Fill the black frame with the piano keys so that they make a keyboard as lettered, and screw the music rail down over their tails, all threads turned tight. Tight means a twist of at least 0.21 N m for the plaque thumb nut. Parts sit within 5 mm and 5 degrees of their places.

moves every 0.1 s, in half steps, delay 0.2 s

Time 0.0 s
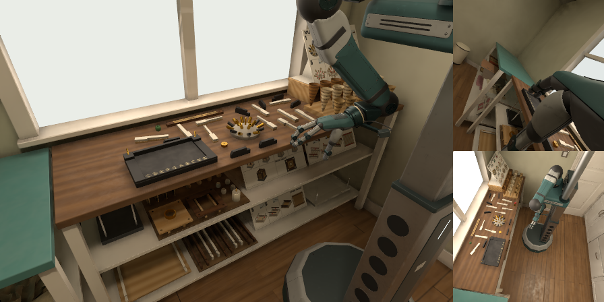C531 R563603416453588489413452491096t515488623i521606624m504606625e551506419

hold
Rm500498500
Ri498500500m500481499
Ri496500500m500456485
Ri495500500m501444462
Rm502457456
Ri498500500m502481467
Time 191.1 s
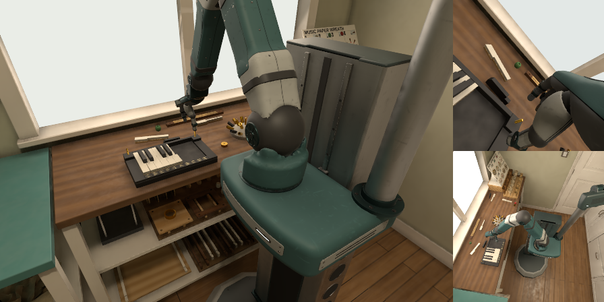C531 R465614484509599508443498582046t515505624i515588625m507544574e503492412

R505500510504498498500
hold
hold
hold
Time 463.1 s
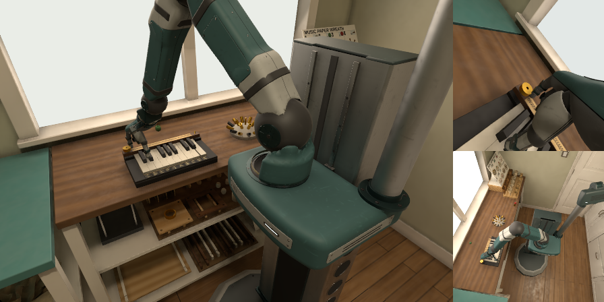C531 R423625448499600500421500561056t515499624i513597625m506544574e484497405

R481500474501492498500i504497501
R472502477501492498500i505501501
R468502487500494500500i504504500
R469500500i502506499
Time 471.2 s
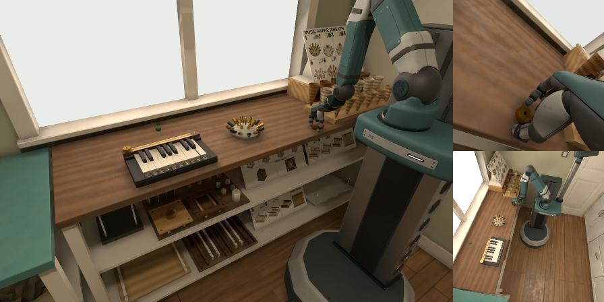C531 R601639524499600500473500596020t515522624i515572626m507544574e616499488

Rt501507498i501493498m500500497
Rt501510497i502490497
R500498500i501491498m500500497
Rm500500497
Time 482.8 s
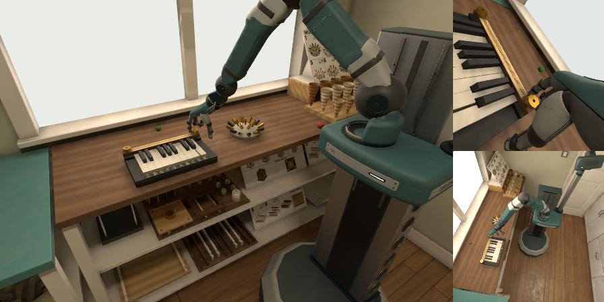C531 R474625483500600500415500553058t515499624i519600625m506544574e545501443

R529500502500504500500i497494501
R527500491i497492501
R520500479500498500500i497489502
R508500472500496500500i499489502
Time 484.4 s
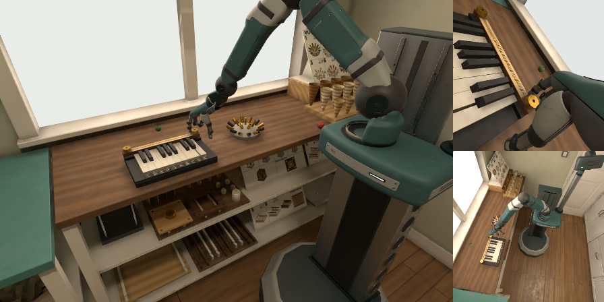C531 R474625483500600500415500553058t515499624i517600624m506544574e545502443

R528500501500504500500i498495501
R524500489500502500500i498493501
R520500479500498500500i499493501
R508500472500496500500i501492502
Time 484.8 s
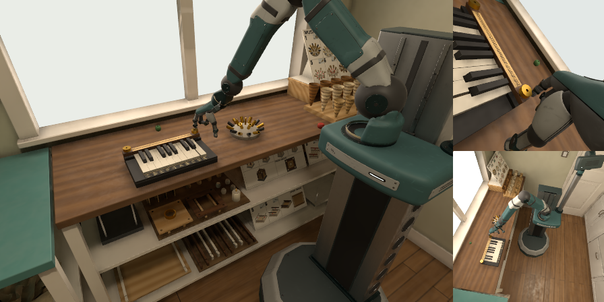C531 R480625484500600500417500556058t515499624i513600624m506544574e547500444

R498500470500494500500i503493502
R484500473500492500500i504495502
R473502476500492500500i504499501
R469500485500494500500i503503500
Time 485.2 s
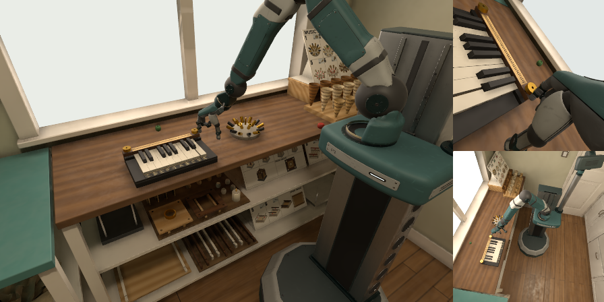C531 R481625480500600500415500553052t515499624i513589626m506544574e548499442

R471500498500496500500i503506499
R473498509i502508499
R477500518500500500500i500510499
R481498530500504500500i499509499
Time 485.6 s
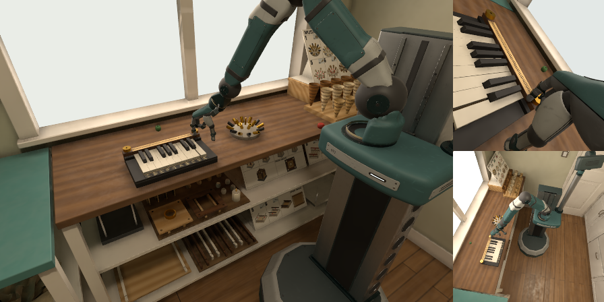C531 R475625478500600500414500551052t515499624i518588626m506544574e545500441

R487498536500506500500i499508498
R495498527i498505499
Ri498499500
Ri498497500
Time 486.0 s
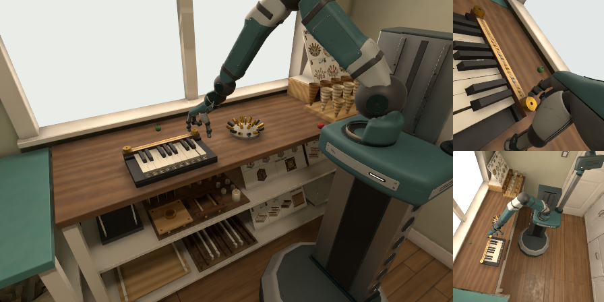C531 R472625484501600500415501553057t515499624i517598625m506544574e544503444

hold
R502500501i500498500
R516500505500502500500
R530502509500506500500
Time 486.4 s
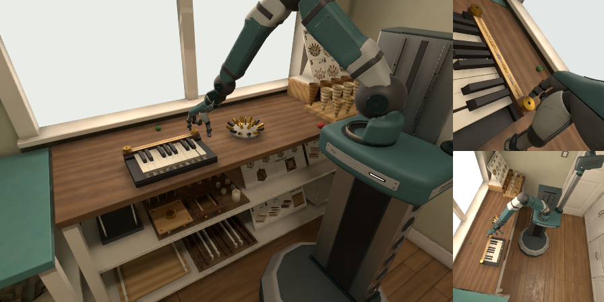C531 R472625485500600500415500553055t515499624i515595625m506544574e544503444

R534502502
R532502494500502500500
R525500483
R518500476500498500500i500497501
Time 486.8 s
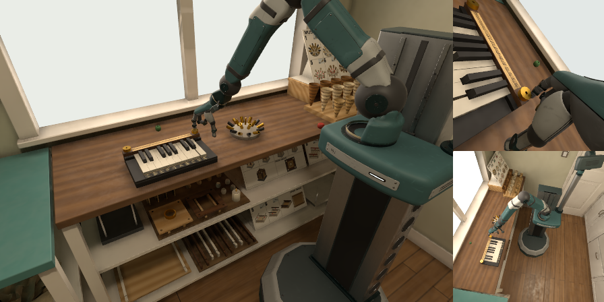C531 R479625485500600500417500556056t515499624i515596625m506544574e547501444

R506500471500496500500i501496501
R496500469500494500500i502496501
R483500470500492500500i504497501
R473500476500492500500
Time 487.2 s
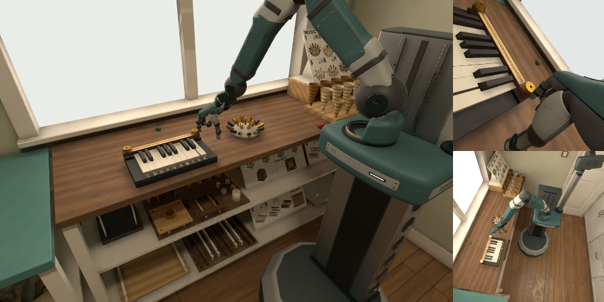C531 R481625481500600500416500554054t515499624i512592625m506544574e548499442

R468500487500494500500i503503500
R469500497500496500500i502505500
R473498509i501508499
R478500519500500500500i500508499
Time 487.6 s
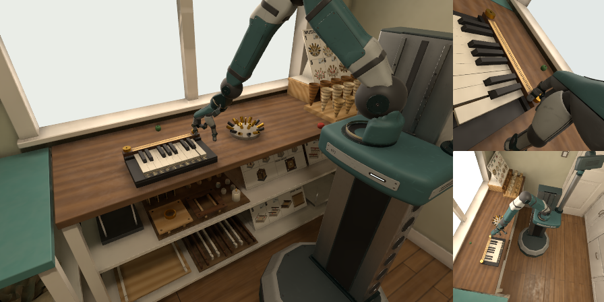C531 R476625478500600500414500551052t515499624i517588626m506544574e546500441

R484498530500504500500i499506499
R488496535i499505499
R494498525500504500500i498501499
Ri499498500
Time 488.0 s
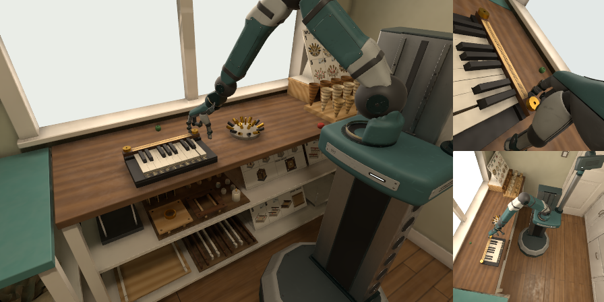C531 R472625483500600500415500552056t515499624i517597625m506544574e544502443

hold
hold
R516502508502502501500i499499500
R532502513502504501500
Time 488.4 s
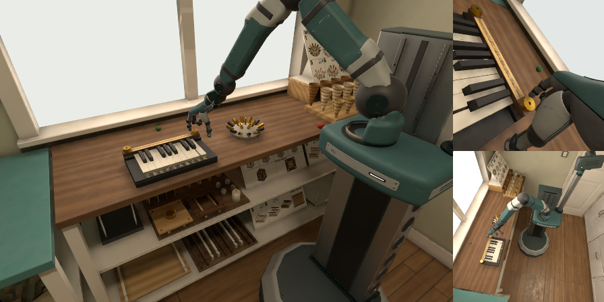C531 R472625484500600500415500553055t515499624i516595625m506544574e544503444

R536502503500504500500
R532502494
R524500484
R517500477i501497501
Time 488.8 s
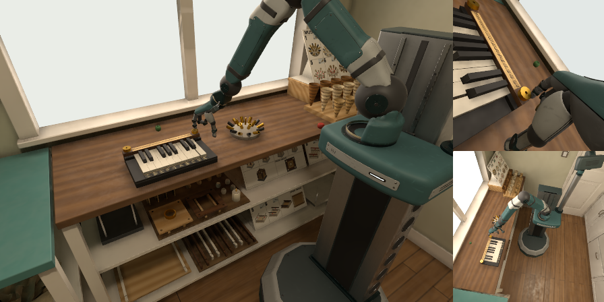C531 R479625485500600501417499555056t515499624i514597625m506544574e547501444

R506500471500496500500i502497501
R496500469500494500500
R483500470500492500500i504497501
R473500476500492500500i504501500
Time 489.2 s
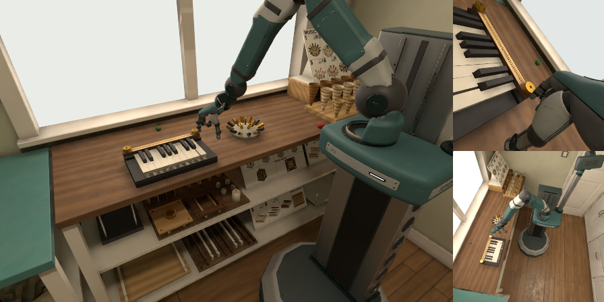C531 R481625481499600500416499554054t515499624i512592625m506544574e548499442

R468500487i503504500
R469500497500496500500
R473500509500498500500i501508499
R478500519i500507499
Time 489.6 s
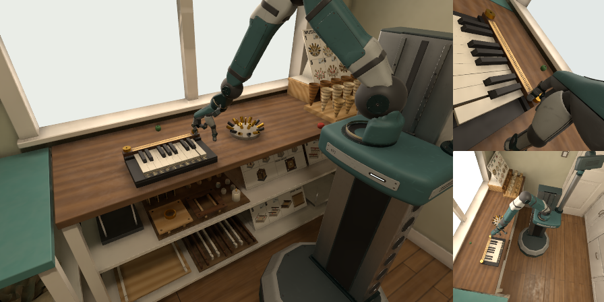C531 R476625478499600500414499551052t515499624i517589626m506544574e546500441

R481496523500502500500i499506499
R484488521
R491470514i498500500
R496456507503498499500i498498500
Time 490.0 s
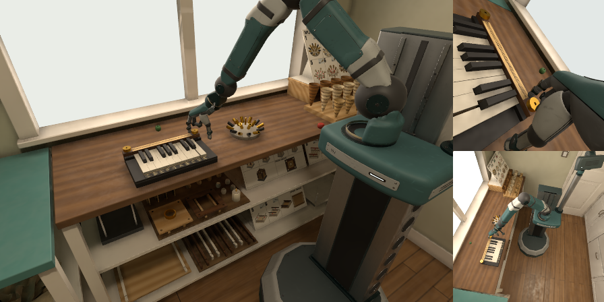C531 R472624482500600500414500552056t515499624i517597625m506544574e544502442

R494464506509488496500
R490484508516476493500
R487496509521472492500i500499500
R487500509521470492500
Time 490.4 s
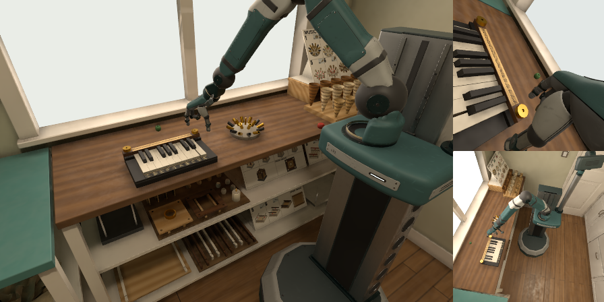C531 R470617484502600507410499543055t515499624i515595625m506544574e547499441

R487500509521470492500
R489502507520472494500
R490508505518478495500
R492512505512484496500
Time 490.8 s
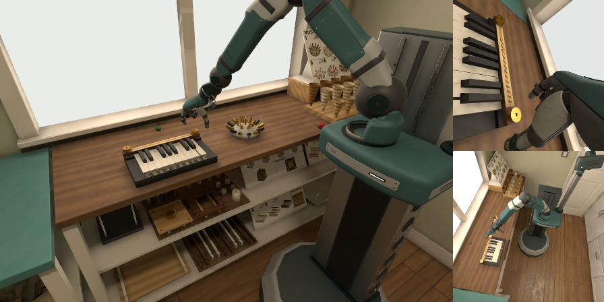C531 R468617486504597524403499522055t515499624i515594625m506544574e545500441

R496510502
hold
R500500500500500500500
hold
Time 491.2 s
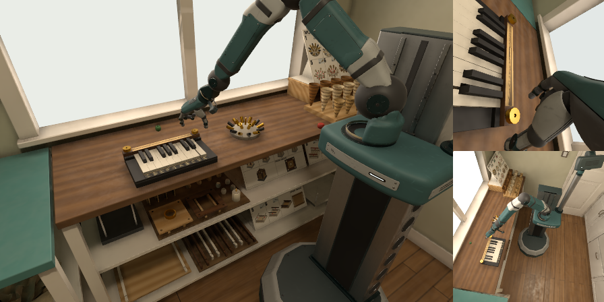C531 R467619487504595530401500515055t515499624i515594625m506544574e544502442

hold
Rt500499500i501502500m500500504
Rt500496500i504506500m499505522
Rt500492500i506508500m499528544
Rt500490499i506507500m500552545
Ri505506499m501553529
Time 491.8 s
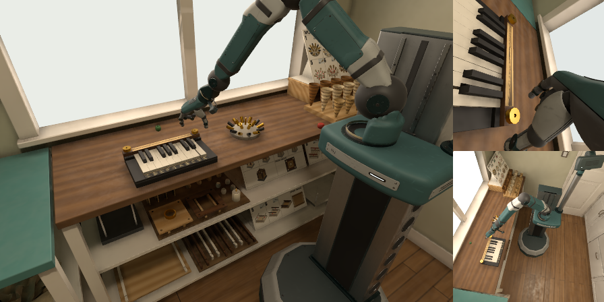C531 R467619487504595530401500515060t515497624i517598625m505544587e544502442

Rm502539508
Rm501519500
hold
R501502498t500505501i501494501m500493500
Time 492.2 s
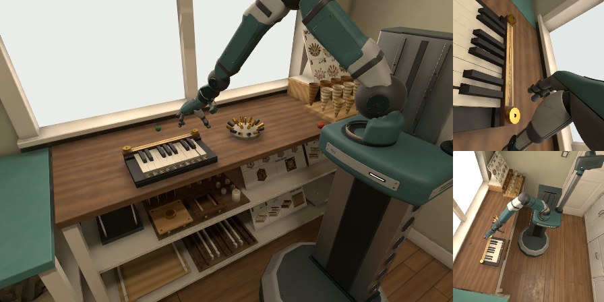C531 R467619487504595530401500515096t515488623i523605624m506601626e544502442

R503514499503498499500t500511501i501488501m500488500
R503526499503496499500t500515501i500487501m500488500
R501528498t500513500i500489500m500488500
R500522500t500512500i500489500m500488500
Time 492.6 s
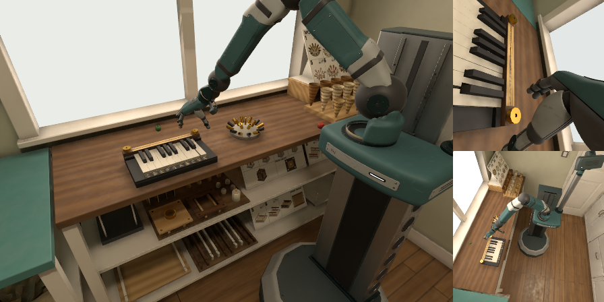C531 R467621487504595531401500514086t515495624i524596626m506596625e543503442

R500512500t500513500i500489500m500488500
R500504500t500513500i500489500m500488500
Rt500511500i500489500m500488500
Rt500510500i500488500m500488500
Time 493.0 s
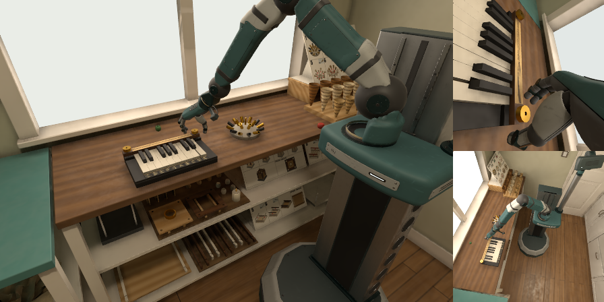C531 R467625487504595531401500514056t515511624i524583626m506582625e541505443

R500500500497502501500t500509500i500487500m500488500
R500500500496504500500t500509500i500500499m500488500
R502500501490512501500t500510500i500502499m500489500
R502500501483520504500t500510500m500495500
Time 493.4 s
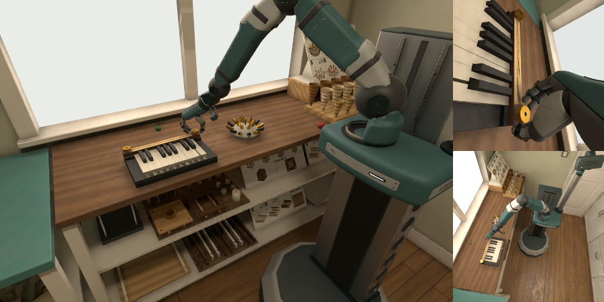C531 R467625487504595530401500515032t515523624i524574627m506568625e541505443

R501498503481524504500t501503499i500495500m500497499
R501500503482526505500t502513495i499489498m499492495
R501500503482526505500t504523491i499484497m499486493
R501498503484526507500t504528489i498486496m499484492
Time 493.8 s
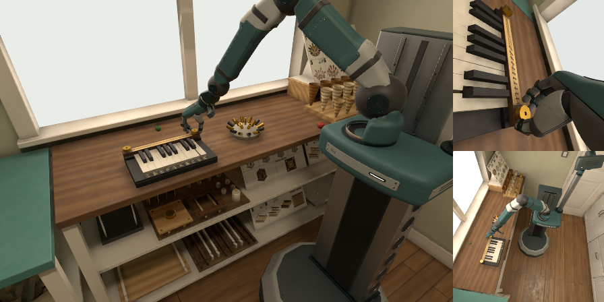C531 R467625487505598518404500530026t514528625i524573625m507564626e542505444

R501498503483526508500t504529488i499489497m500483492
R501498503486524508500t504532486i498488497m499481491
R499498502492514505500t504533485i499488496
hold
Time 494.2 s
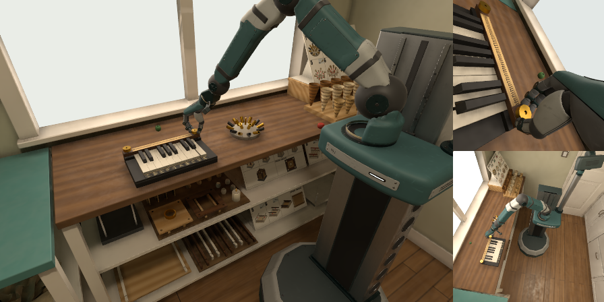C531 R467625488502600504412500548018t515531623i523565624m506563625e542506445

Rt503529487i499490496m501484492
R498498499500500500500t504532485i498488496m502483492
R498498499499502502500
R498498499494510506500
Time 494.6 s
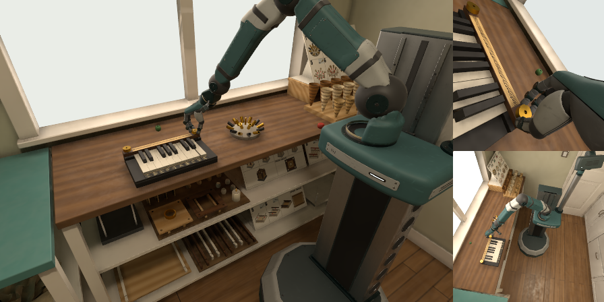C531 R468625488501600502414500551017t516531623i523565624m504562625e542506445

R497498498489520507500
R497498498485524509500
R497498498485524512500
R498498496487524513500
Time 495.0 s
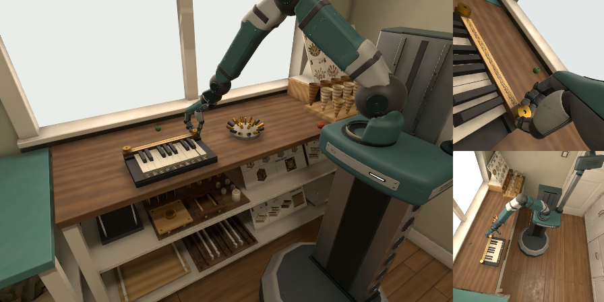C531 R468625488497600496420500560018t516531624i523565624m507562625e542506446

R499498497487524513500
R499498497486526515500
R499500497486524515500t502525490i499491497m499486494
R498500496492516509500t501509497i500497499m500495498
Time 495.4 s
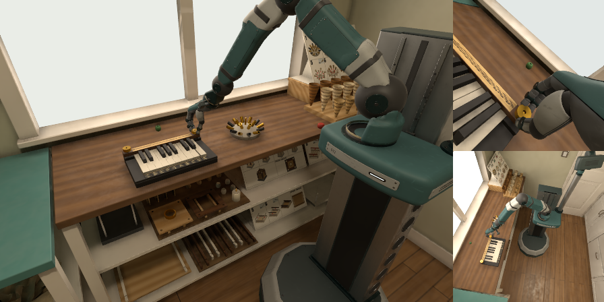C531 R468625488486598487432500573018t515531623i523565624m507562625e543505446

R496498495497506505500t501499500i500501500m500501500
R496500495498502503500t501497500i500503500m500503500
R496500495499502502500t501495500i500505500m500504500
Rt502488500i500513501m500512500
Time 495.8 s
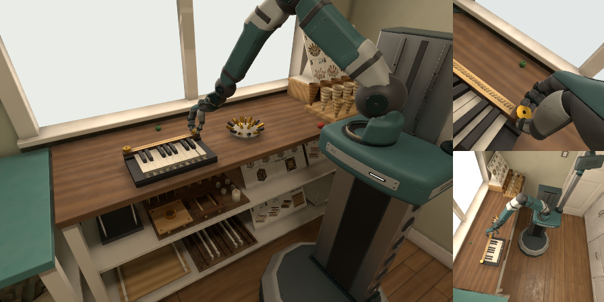C531 R468625488478596484440500580021t513529624i523566624m507564625e543505446

Ri501509501m500512500
Rt501493501i501504501
Rt500499501m500502500
Rm500498500
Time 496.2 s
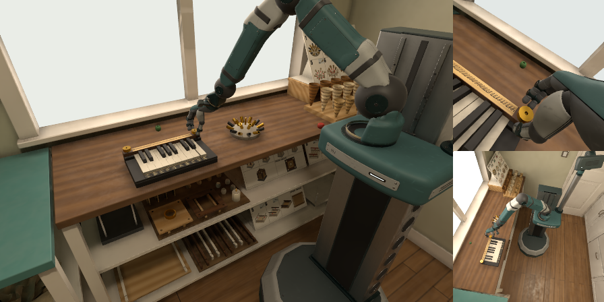C531 R467625487478596484440500580043t515518624i523576625m507576625e543505446

hold
R502500501
hold
hold
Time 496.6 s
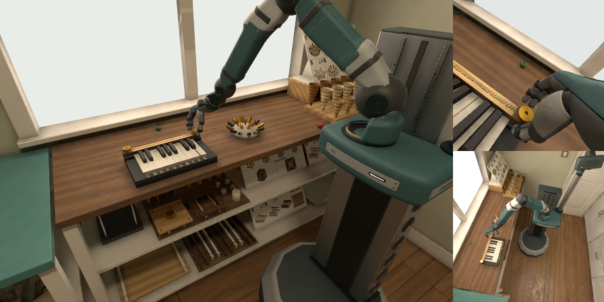C531 R467625487478596484440500580042t515518625i524575625m507576625e543505446

hold
R499498502505490492500
R497498501511478486500
R496498500515472484500
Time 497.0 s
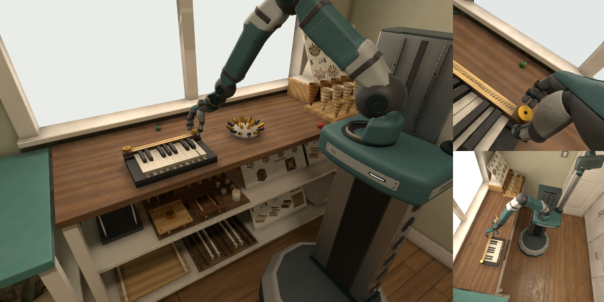C531 R467625488481597485438500578042t515518625i524575625m507575625e543505446

R497500498515472484500
R497500498516472486500
R497498498516472489500
R498500496516472489500
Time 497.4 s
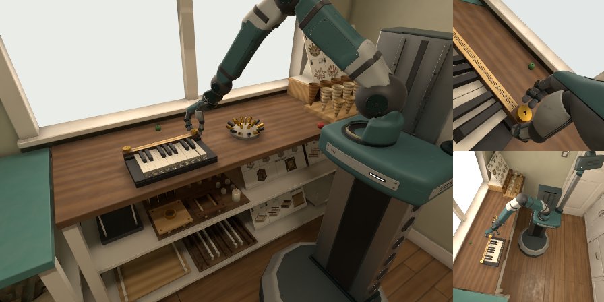C531 R467625488494600493423500563042t515518625i524575625m507575625e542505446

R498500496516472489500
R498500496516472489500
R498500496518472490500
R500500496519472493500
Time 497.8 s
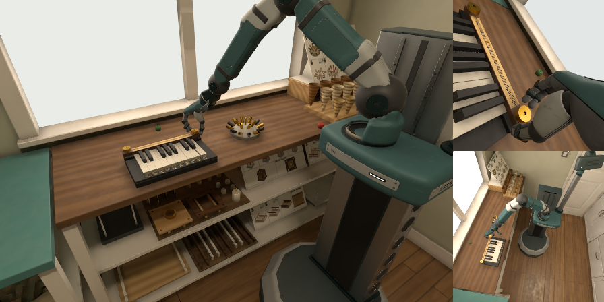C531 R467625488503600506411500545042t515518625i524575625m507575625e542506445

R500500496520472494500
R500500496520472494500
R499500494520474494500t500506500i500494500m500494500
R500500496515480495500t500512500i500488500m500488500
